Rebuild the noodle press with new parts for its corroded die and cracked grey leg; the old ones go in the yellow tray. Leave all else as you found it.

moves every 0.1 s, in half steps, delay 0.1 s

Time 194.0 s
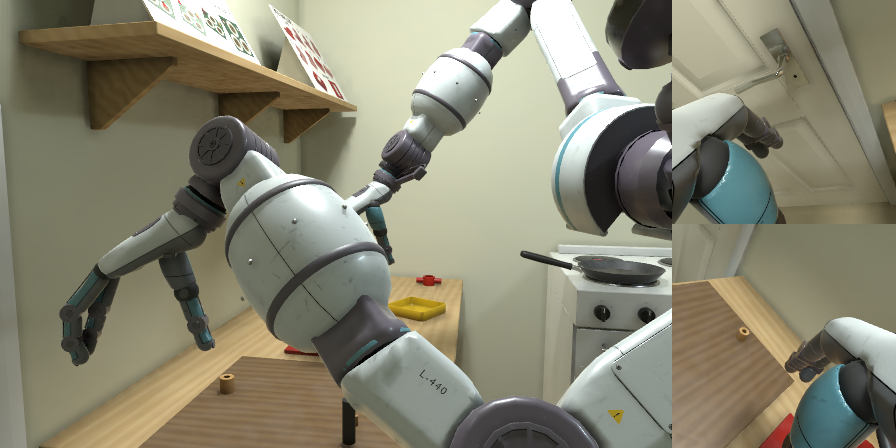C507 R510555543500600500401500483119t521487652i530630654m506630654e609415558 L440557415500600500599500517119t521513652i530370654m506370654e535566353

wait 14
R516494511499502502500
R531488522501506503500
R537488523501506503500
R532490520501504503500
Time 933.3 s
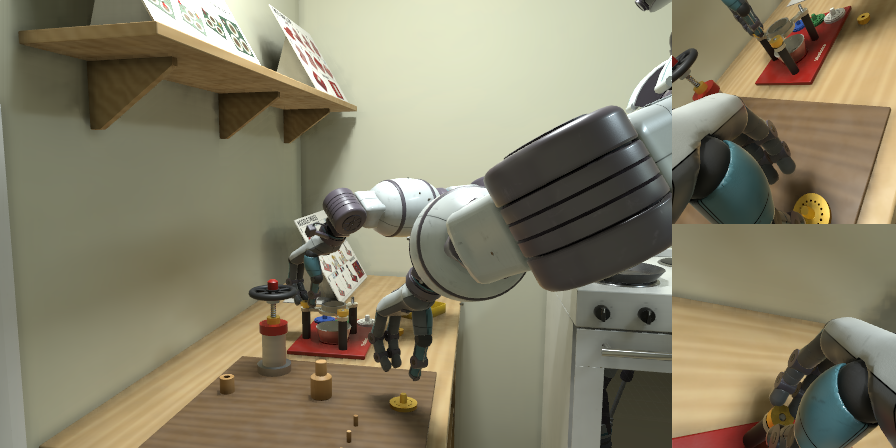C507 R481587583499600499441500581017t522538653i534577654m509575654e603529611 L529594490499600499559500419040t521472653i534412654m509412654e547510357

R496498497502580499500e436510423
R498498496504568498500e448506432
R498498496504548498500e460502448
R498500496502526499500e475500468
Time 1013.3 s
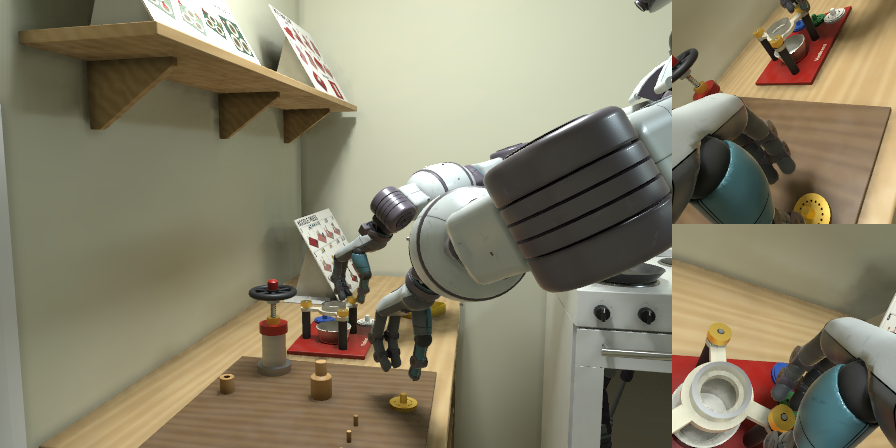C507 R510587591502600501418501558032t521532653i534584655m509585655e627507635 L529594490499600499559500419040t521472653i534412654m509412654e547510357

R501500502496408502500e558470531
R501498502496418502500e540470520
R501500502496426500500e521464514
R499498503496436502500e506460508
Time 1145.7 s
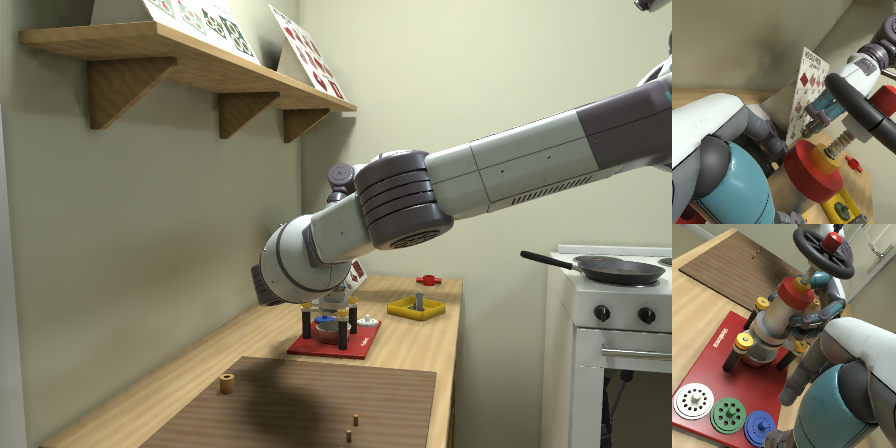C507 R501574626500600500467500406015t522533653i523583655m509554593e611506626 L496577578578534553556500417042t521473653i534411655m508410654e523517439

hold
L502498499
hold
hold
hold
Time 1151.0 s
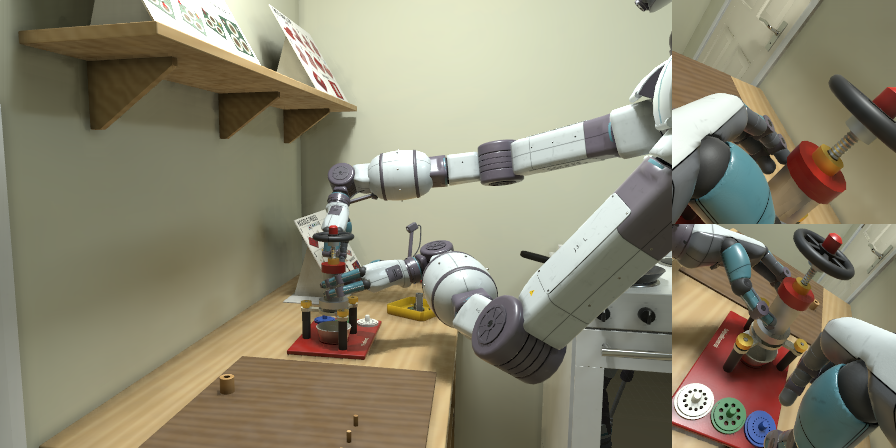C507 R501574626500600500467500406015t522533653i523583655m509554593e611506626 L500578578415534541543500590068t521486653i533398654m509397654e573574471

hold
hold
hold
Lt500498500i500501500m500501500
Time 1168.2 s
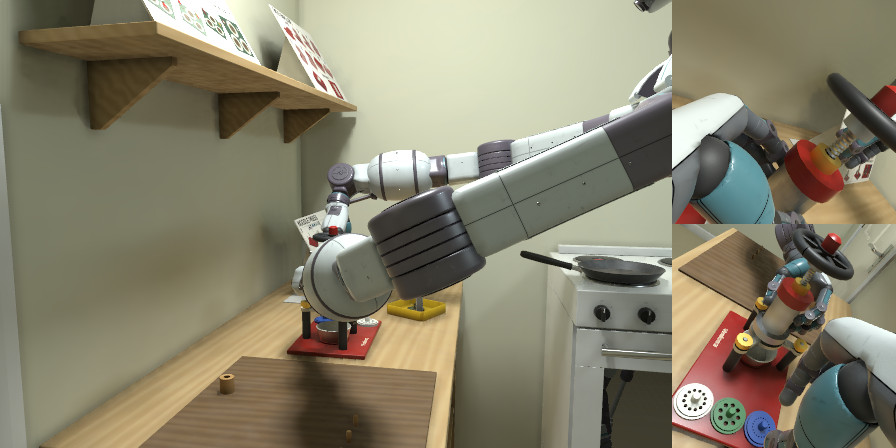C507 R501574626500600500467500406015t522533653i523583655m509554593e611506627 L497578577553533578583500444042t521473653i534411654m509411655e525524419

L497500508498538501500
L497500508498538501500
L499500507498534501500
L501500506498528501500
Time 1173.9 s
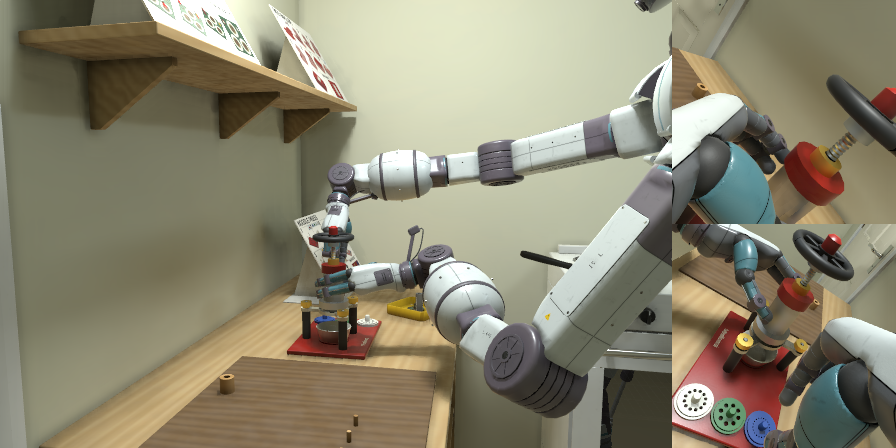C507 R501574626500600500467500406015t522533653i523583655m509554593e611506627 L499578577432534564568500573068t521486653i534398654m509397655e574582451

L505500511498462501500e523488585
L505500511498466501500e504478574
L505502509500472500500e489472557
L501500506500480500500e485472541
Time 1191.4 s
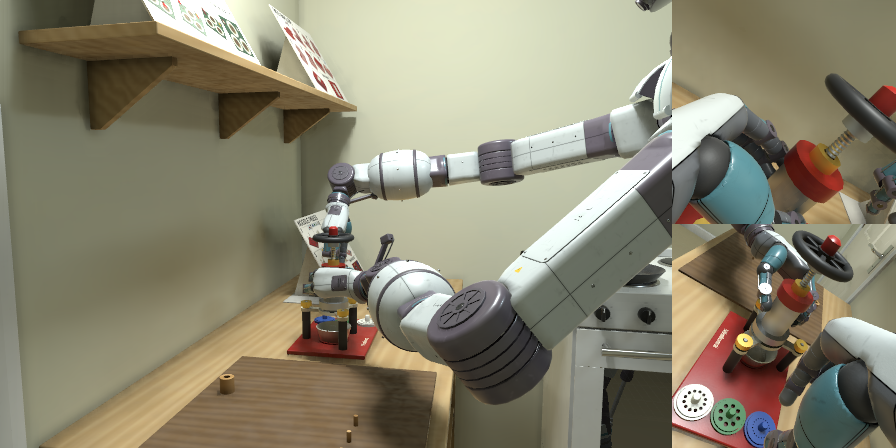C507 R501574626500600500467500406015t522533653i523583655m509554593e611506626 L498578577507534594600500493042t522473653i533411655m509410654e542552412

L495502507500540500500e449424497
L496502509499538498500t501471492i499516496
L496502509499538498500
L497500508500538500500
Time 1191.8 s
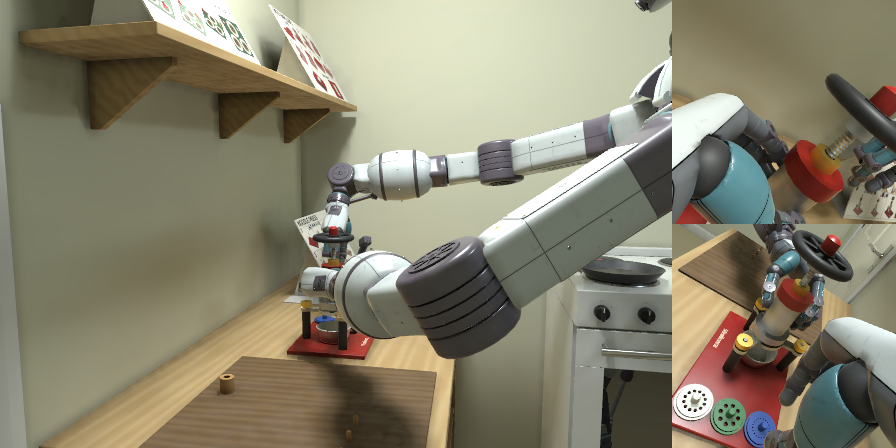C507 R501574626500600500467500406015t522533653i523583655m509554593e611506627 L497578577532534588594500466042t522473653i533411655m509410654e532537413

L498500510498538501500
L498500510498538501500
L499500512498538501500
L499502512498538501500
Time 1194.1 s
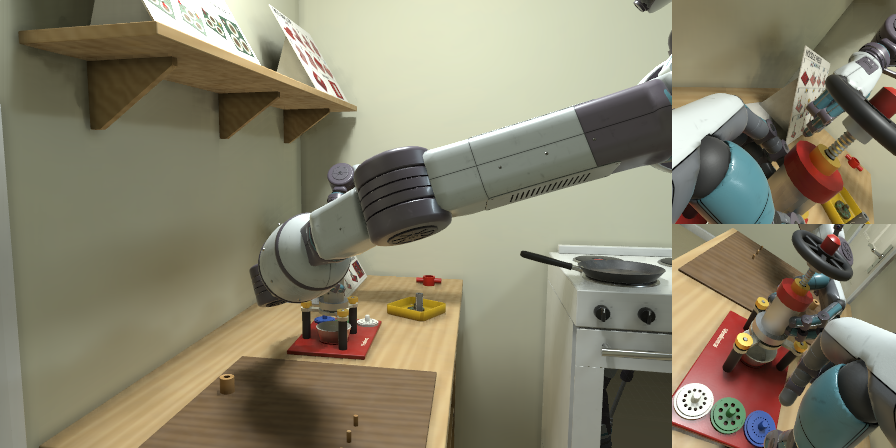C507 R501574626500600500467500406015t522533653i523583655m509554593e611506627 L496578577578534553556500417045t521474653i534408655m509408655e522515440

L501500502t500501500i500500499m500499500
Lt500503500i500497500m500497500
Lt500508500i500493500m500493500
Lt501510500i500490500m500491500
Li500494500m500494500
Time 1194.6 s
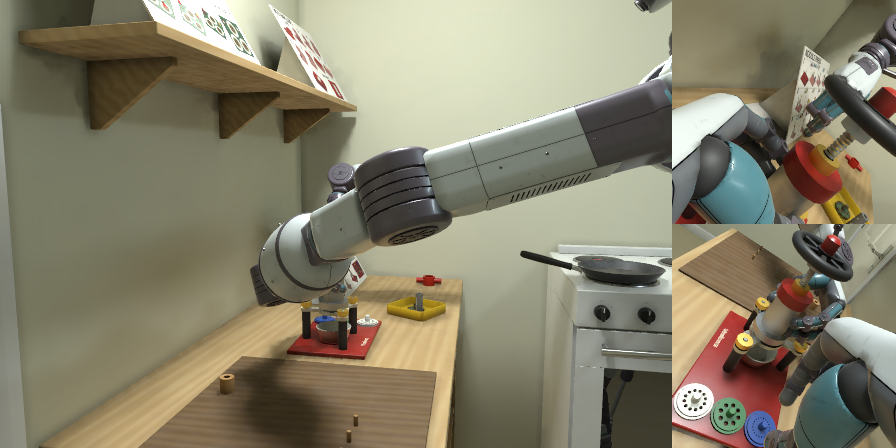C507 R501574626500600500467500406015t522533653i523583655m509554593e611506627 L496578578578534553556500417057t521480653i534403655m509403655e522516440

hold
Lt500501500
L500500500500498500500t500501500
L504500500500492500500
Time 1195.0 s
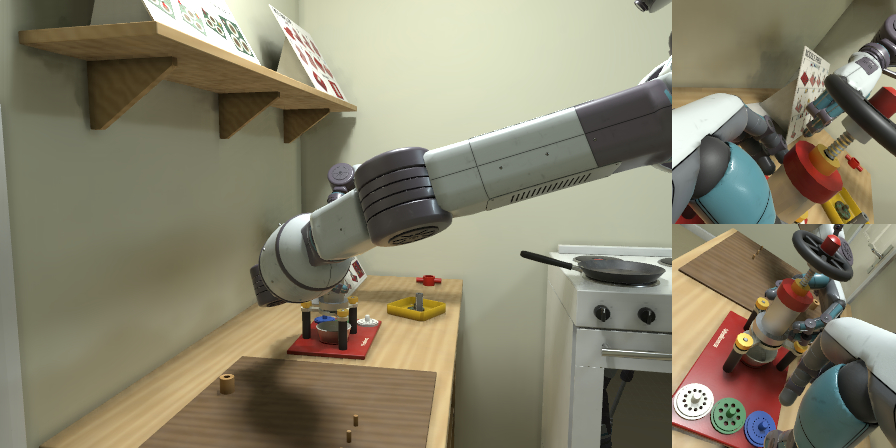C507 R501574626500600500467500406015t522533653i523583655m509554593e611506627 L496578578578534553556500417067t521486653i534399655m509399655e522516440

L508502498500482500500i500499500m500499500
L507502496500472500500
L506500495500466500500
L505498493500464500500
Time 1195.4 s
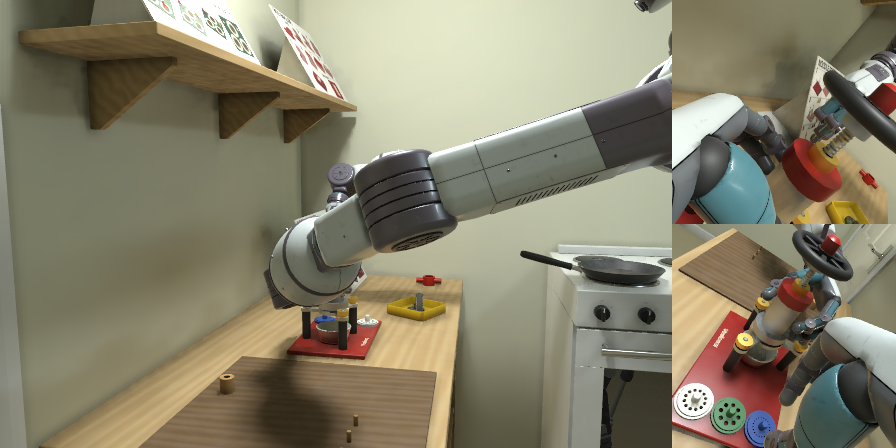C507 R501574626500600500467500406015t522533653i523583655m509554593e611506627 L497578578567534566570500429068t521486653i534398655m509398655e523517429

L506500495500462500500
L507502496500462500500
L508500498500462500500
L508500498502462499500
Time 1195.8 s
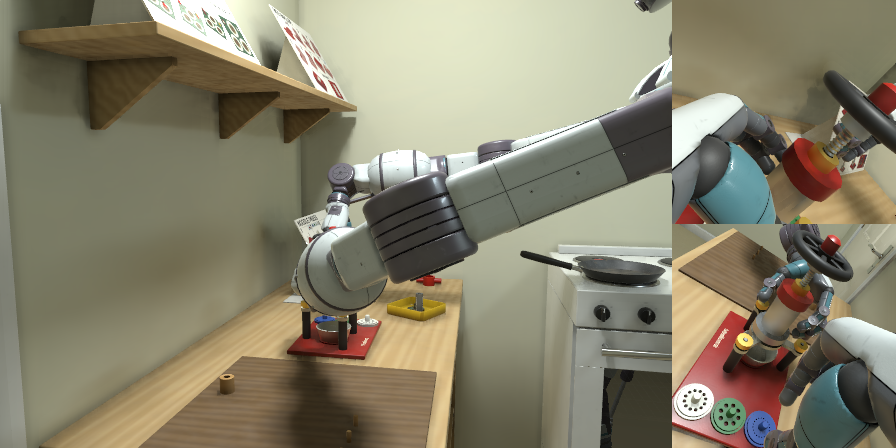C507 R501574626500600500467500406015t522533653i523583655m509554593e611506627 L497578577546535581587500451068t521486653i534398655m509398655e527527417

L508500498503464501500
L507502496501464502500
L508500498500462500500
L509502500502462499500e564598501
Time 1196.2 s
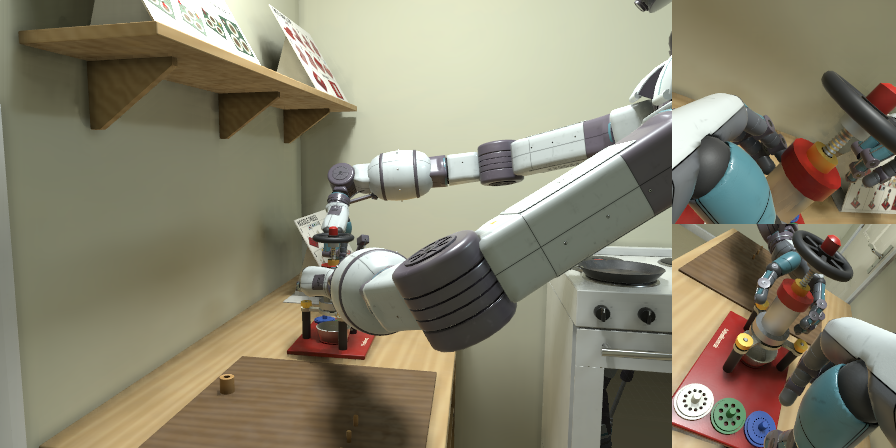C507 R501574626500600500467500406015t522533653i523583655m509554593e611506627 L498578577526535590596500472068t521486653i534398655m509398655e534541412

L507502501503462501500e565592512
L507500501503462501500e564584524
L508500503503460501500e561576532
L511502503503462501500e557568541
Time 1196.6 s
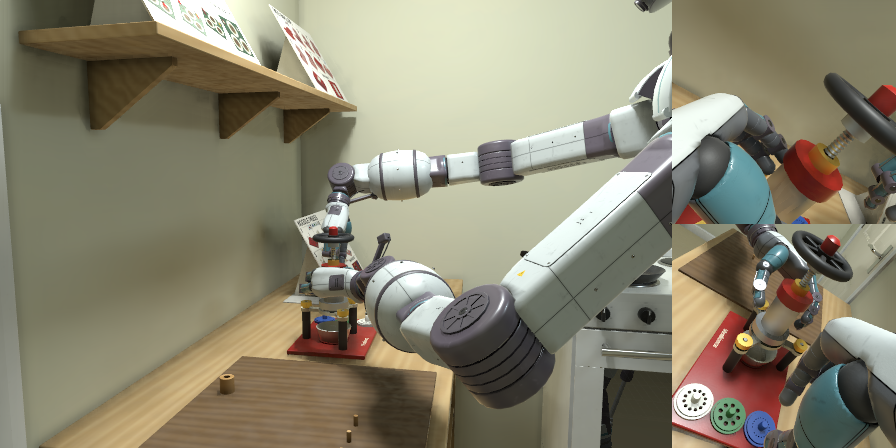C507 R501574626500600500467500406015t522533653i523583655m509554593e611506627 L498578577498535594600500503068t521486653i534398655m509398655e549562415

L509502504500462500500
L507500505500462500500
L508500507501462502500
L510502506501462502500e549544565
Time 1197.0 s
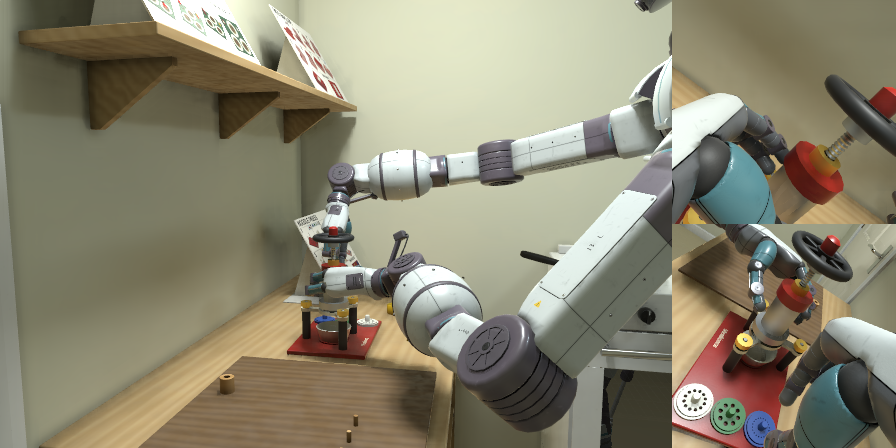C507 R501574626500600500467500406015t522533653i523583655m509554593e611506627 L499578576476535591597500526068t521486653i534398655m509398655e557571422

L510500506501460502500e543536570
L509500509500460500500e543530575
L507502510500462500500e542526577
L507500510500462500500e538518579
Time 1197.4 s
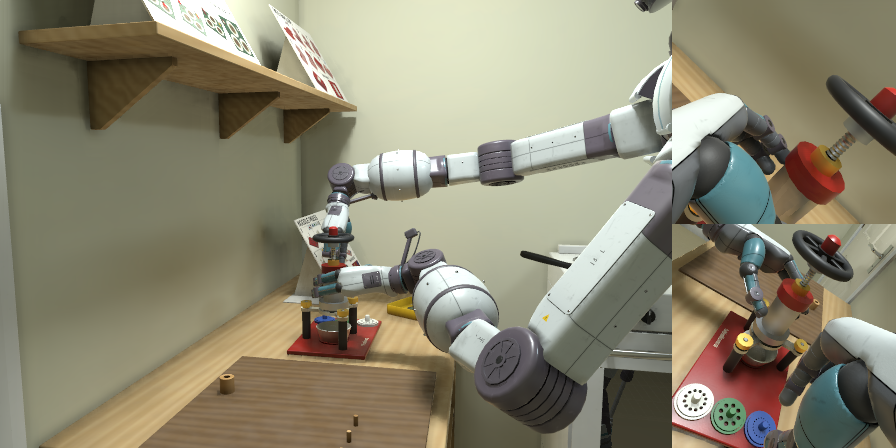C507 R501574626500600500467500406015t522533653i523583655m509554593e611506627 L499578577449535579584500554068t521486653i534398655m509398655e568580439

L507502510501462502500e537514582
L507500510501462502500e535508586
L508502512500462500500e533502586
L506500512500462500500
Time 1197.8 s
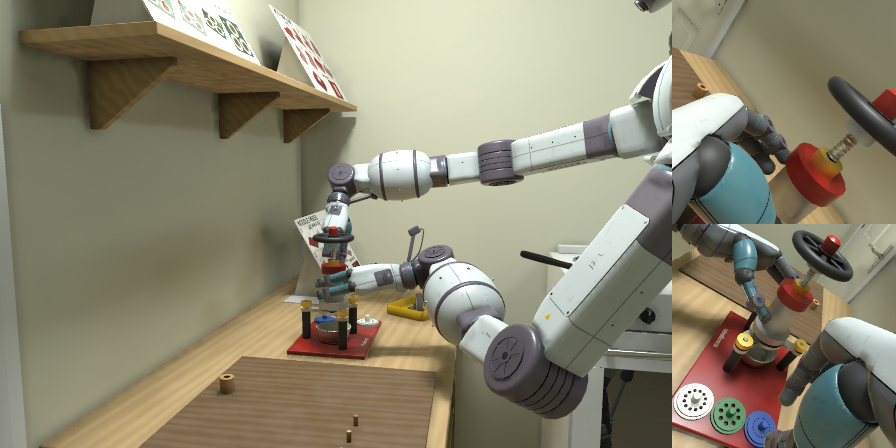C507 R501574626500600500467500406015t522533653i523583655m509554593e611506627 L500578577430534562566499575068t521486653i534398655m509398655e576582455

L504500512498462501500
L504502512498466501500e507478575
L504500512500472500500e485470559
L502498508500480500500e482472543
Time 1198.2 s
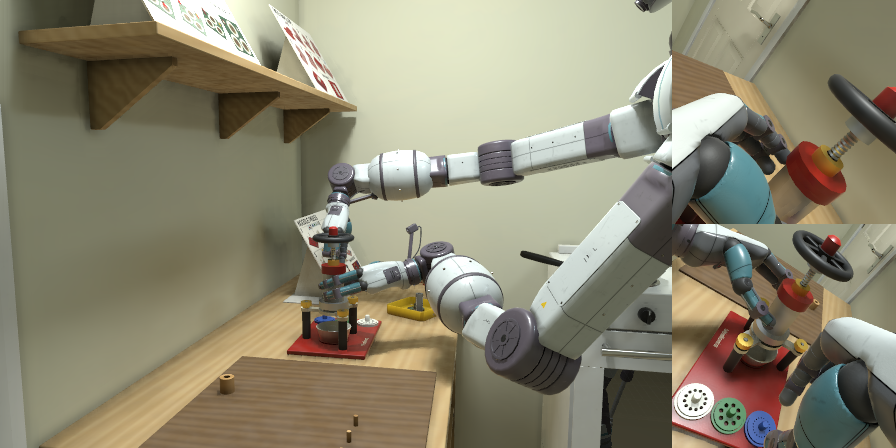C507 R501574626500600500467500406015t522533653i523583655m509554593e611506627 L500578577417534544546500589068t521486653i534398655m509398655e577578469

L501502506500488500500e488480529
L500498504500494500500e494488514
L501498502
hold
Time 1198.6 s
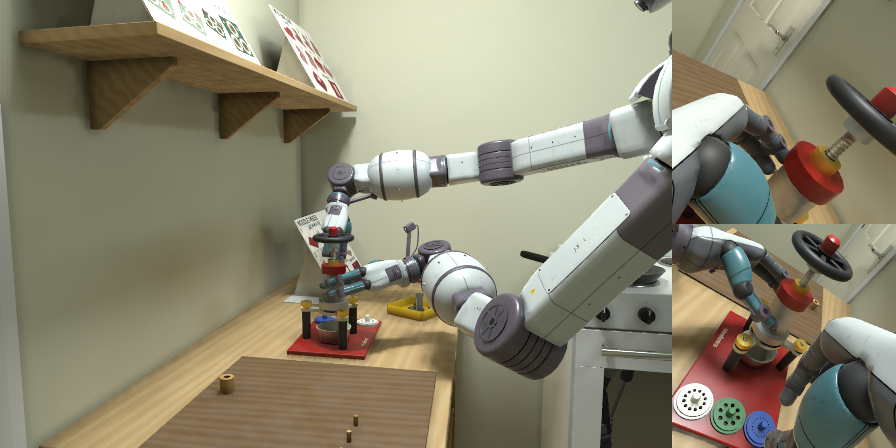C507 R501574626500600500467500406015t522533653i523583655m509554593e611506626 L500578578414534539541500591068t521486653i534398655m509398655e576576473

hold
Lt500497500i500502500m500502500
Lt500498500i500501500m500501500e491494500
Lt500489499i500505499m500505499
Lt500499500i500502500m500502500e488494499
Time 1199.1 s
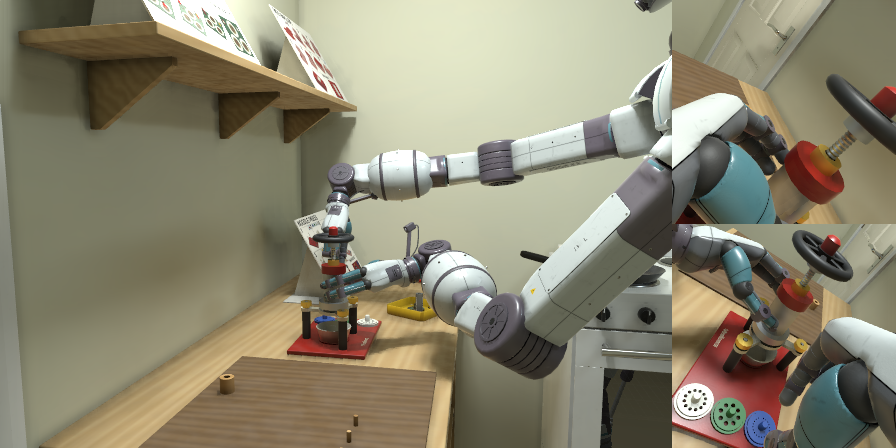C507 R501574626500600500467500406015t522533653i523583655m509554593e611506626 L500578578414534539541500591065t522484653i534399655m509399655e575575473

Lt500494500i500504500m500504500
Lt500503500i500500501m501500500
Lt500501500
Lt500499500i500503500m500503500
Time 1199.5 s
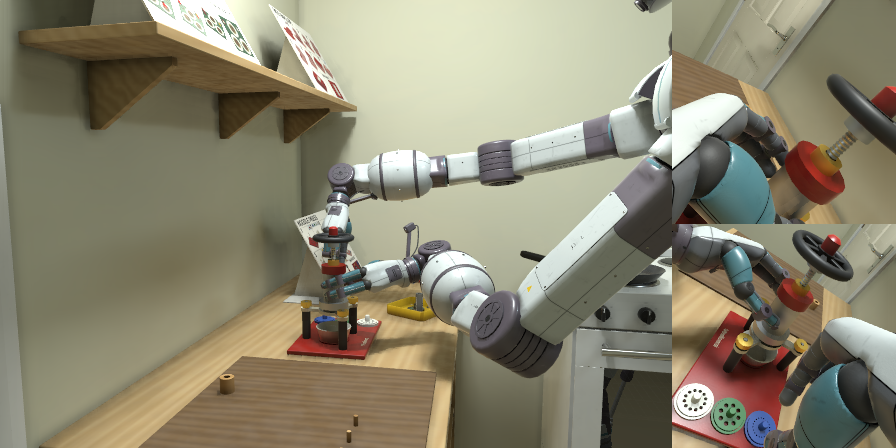C507 R501574626500600500467500406015t522533653i523583655m509554593e611506627 L500578578414534538541500591057t522480653i534402655m509402654e574575473

Lt500496500i500506499m500505500
Lt500496500
Lt500496500i500505500m500505500
Lt500497500i500504500m500504500
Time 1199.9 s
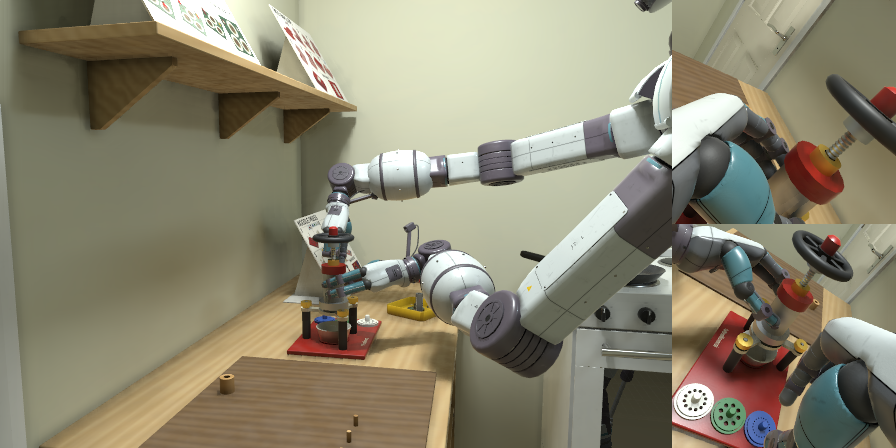C507 R501574626500600500467500406015t522533653i523583655m509554593e611506627 L500578578414534539541500591051t522478653i534407654m509406654e574575473

Lt500497500i500504500m500505500
Lt500501500i500499500m499500500
Lt501487498i499506499m500505498
Lt502474494i499512497m499511496
Lt503466491i498516496m499516495
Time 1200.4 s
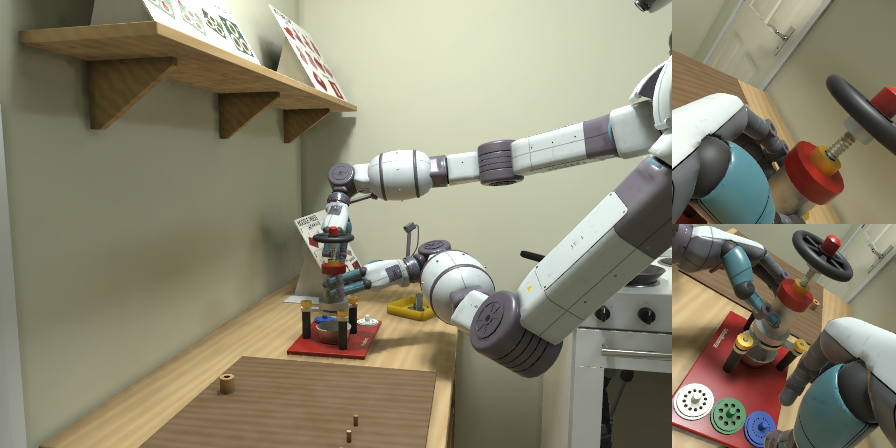C507 R501574626500600500467500406015t522533653i523583655m509554593e611506627 L500578578414534539541500591043t522474653i534411654m509410654e574575473

L499498498500504500500e487496488
L499500498500512500500t503467490i498517496m500517495e485502470
L495500496500524500500e488512450
L495500494500532500500i499518496e482514430
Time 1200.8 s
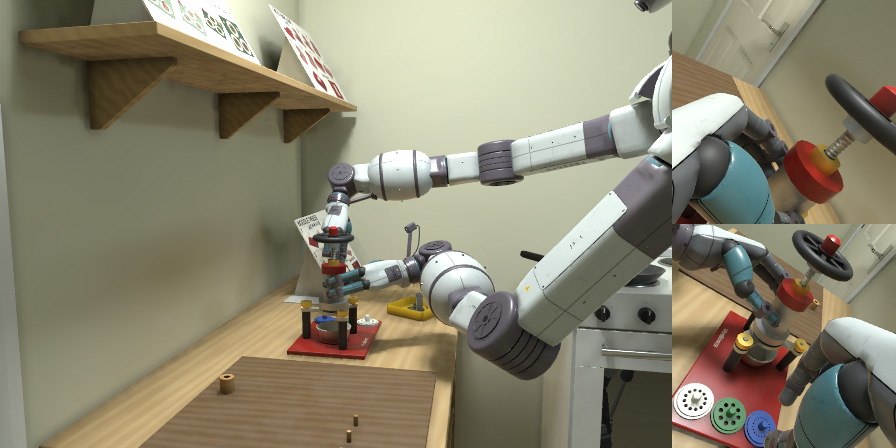C507 R501574626500600500467500406015t522533653i523583655m509554593e611506627 L500578578417534544546500589042t522473653i533411654m509411654e572574470

L495500494500536500500t503467491e473508422
L495500494500538500500e469502417
L493500495500538500500e469498417
L493500495501538502500e468492420
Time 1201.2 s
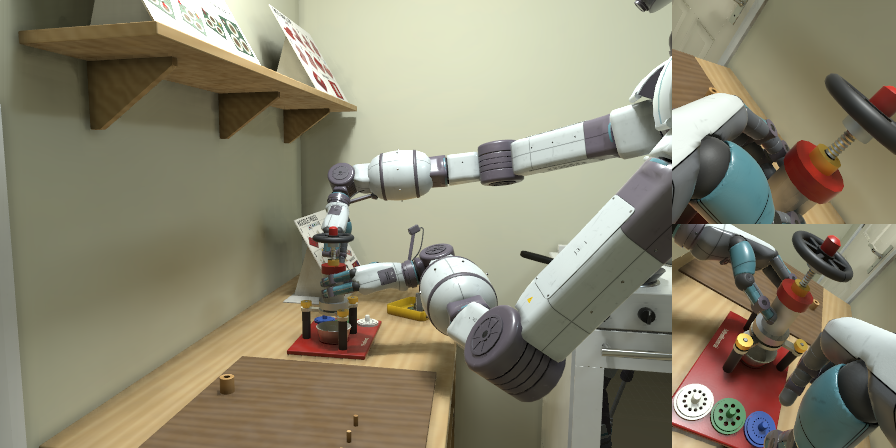C507 R501574626500600500467500406015t522533653i523583655m509554593e611506627 L500578577433535566570500571042t522473653i534411654m509411654e566576451

L494500496501538502500e468488420
L492500497500538500500e467482422
L492500497500540500500e464476426
L493500499500540500500e464472429
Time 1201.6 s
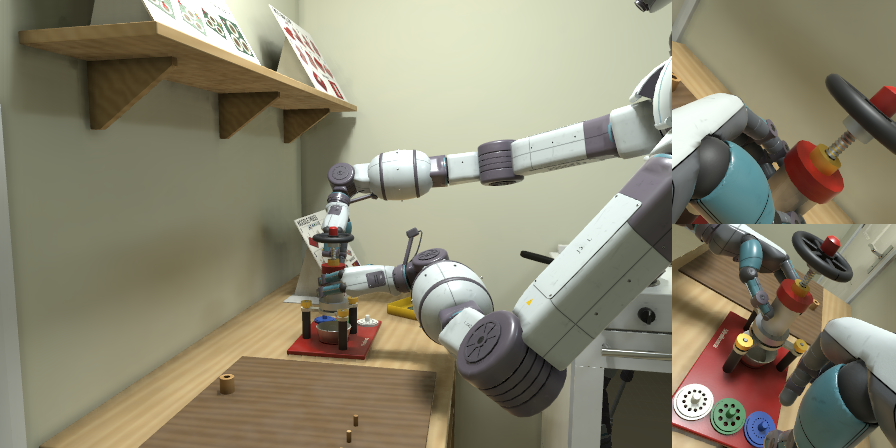C507 R501574626500600500467500406015t522533653i523583655m509554593e611506627 L499578577450535580585500553042t522473653i534411654m509411654e561574439

L493500499500538500500e464468433
L493500499500538500500e465464439
L494500501500538500500e465460444
L492500502502538499500e463456449
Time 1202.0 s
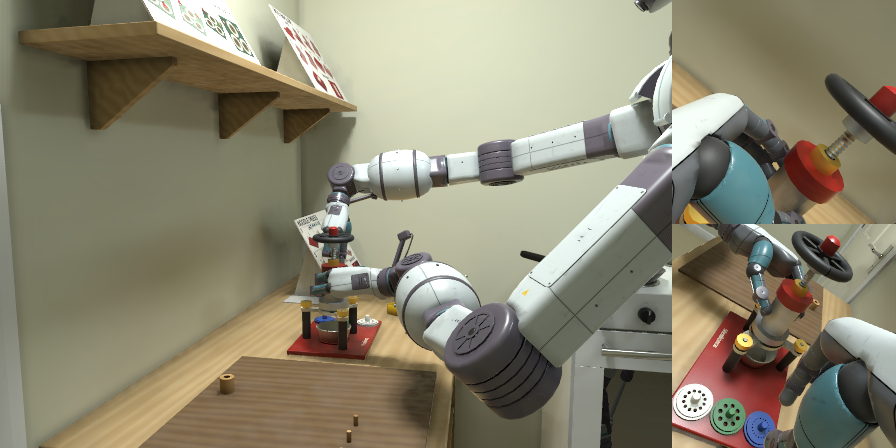C507 R501574626500600500467500406015t522533653i523583655m509554593e611506627 L499578577474535590596500528042t522473653i534411654m509411654e553568424

L493500504502538499500e462454456
L493500504500538500500e463450463
L495500503500538500500e462446470
L496500505500538500500e459442476
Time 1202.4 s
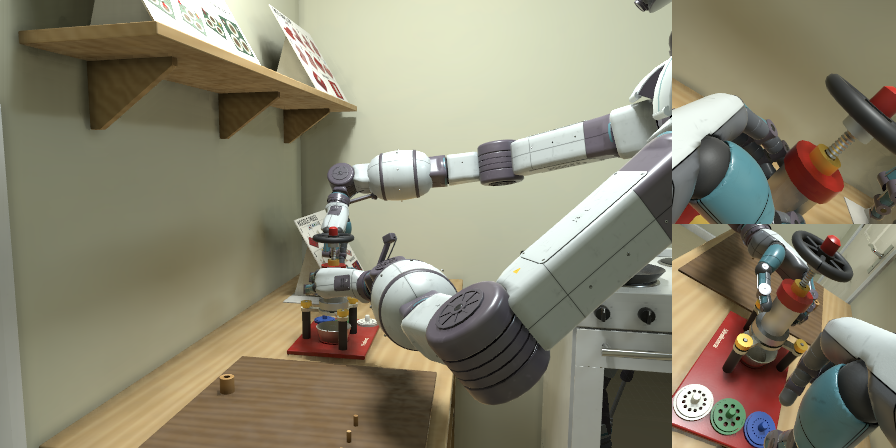C507 R501574626500600500467500406015t522533653i523583655m509554593e611506627 L498578577499535594600500501042t521473653i534411654m509411654e546558415

L496502505500538500500e455436487
L496500506500538500500e453430497
L497500508500538500500e454424506
L497500508500538500500
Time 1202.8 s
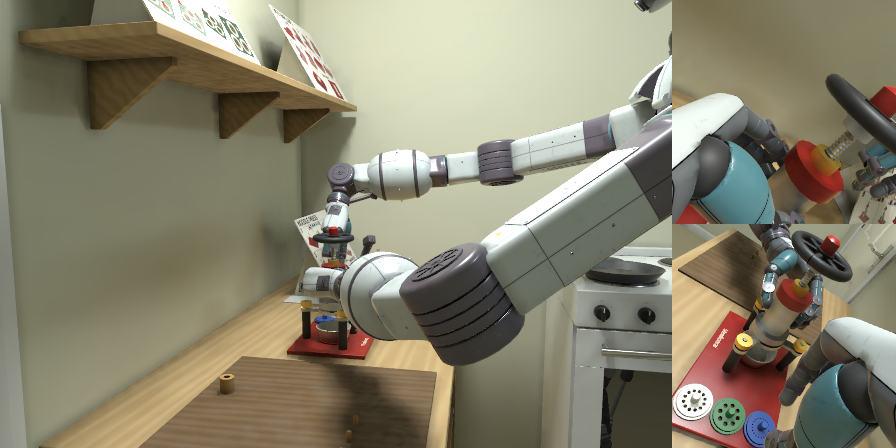C507 R501574626500600500467500406015t522533653i523583655m509554593e611506627 L497578577525534591597500474042t521473653i534411654m509411654e537545411

L497500508500538500500
L497500508500538500500
L498500510500538500500
L498500510498538501500
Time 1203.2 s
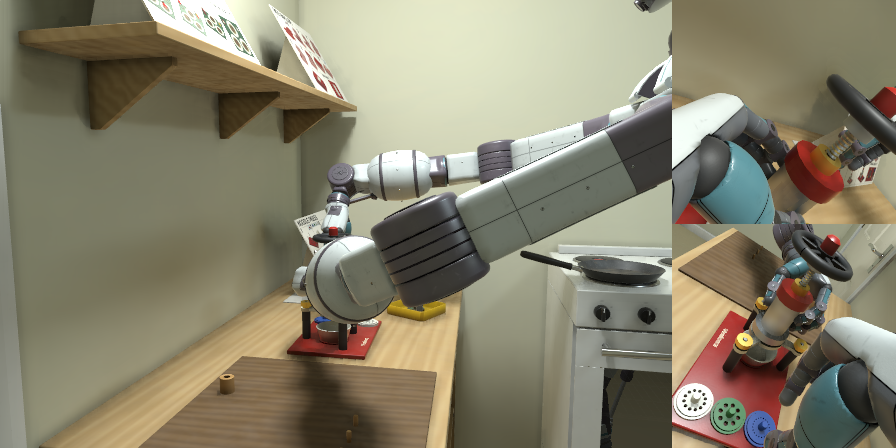C507 R501574626500600500467500406015t522533653i523583655m509554593e611506627 L497578577548533581586500449042t521473653i534411654m509411654e528529416

L498500510498538501500
L498500510498538501500
L500502509498536501500
L501502511500530500500
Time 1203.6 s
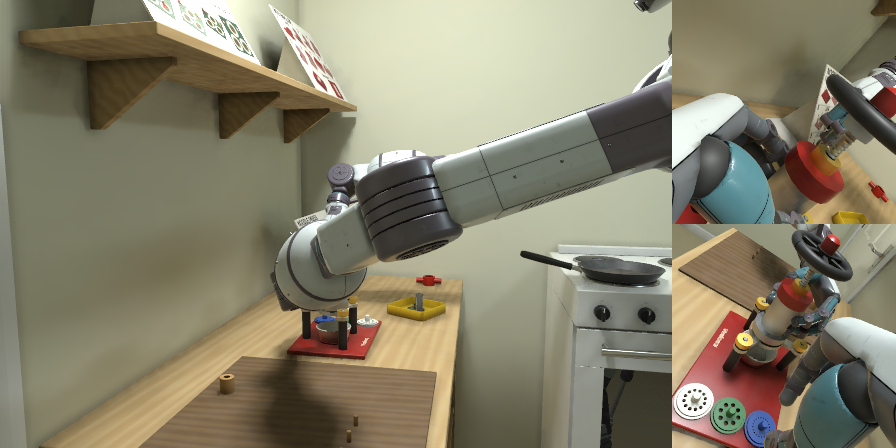C507 R501574626500600500467500406015t522533653i523583655m509554593e611506627 L496578577568534565569500427042t521473653i534411654m509411654e523518428

L502502508500524500500
L503500505500516500500
L505500504498510501500
hold
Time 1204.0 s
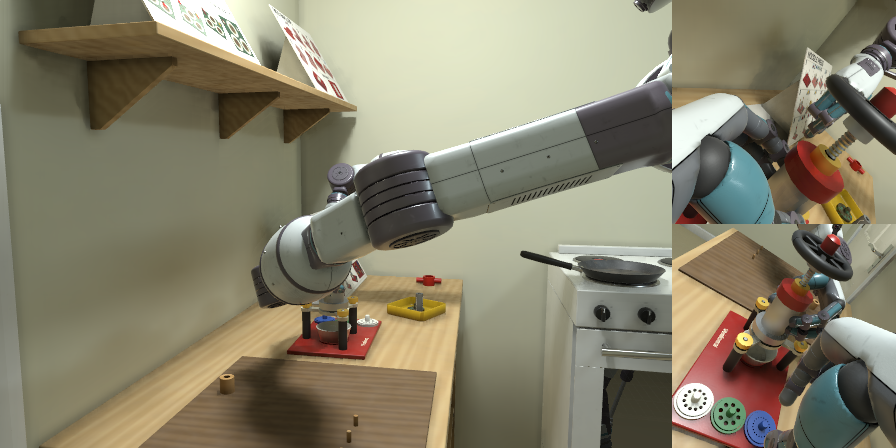C507 R501574626500600500467500406015t522533653i523583655m509554593e611506627 L496578578578534553556500417042t521473653i534411654m509411654e523516440

hold
hold
hold
L502498499
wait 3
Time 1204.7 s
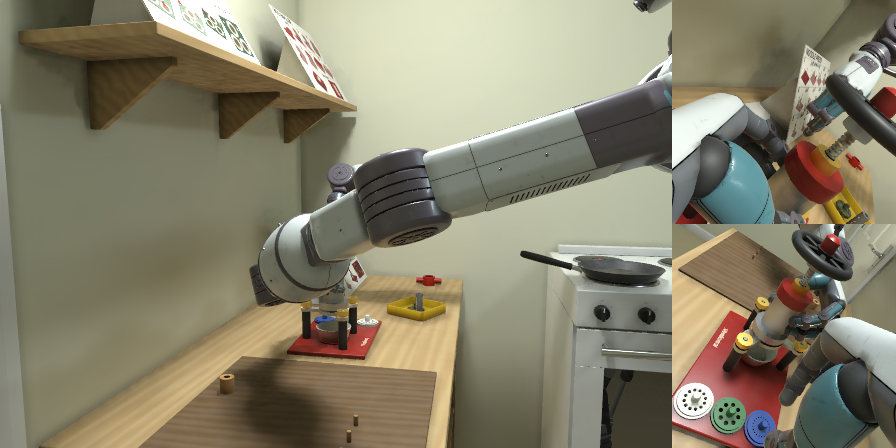C507 R501574627500600500467500406015t522533653i523583655m509554593e611506627 L496578577578535552556500417041t521473653i534411654m509411654e522516440

Lt504473493i498515497m499513497
Lt501490498i499506499m500505499
Lt500501500i501500500m501500500
Li501500500m500500499
Lt500501500i500500499m500500499
